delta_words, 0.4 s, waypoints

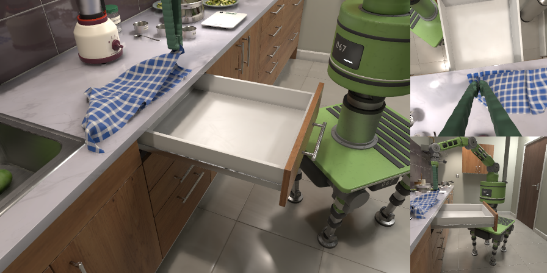R -119 418 1076, -1 100 0, -43 0 -90, 2. Camera 1440, -2 61 79, 100 4 0

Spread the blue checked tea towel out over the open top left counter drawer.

R right 29 up 69 near 31 tipaway 0 open 4
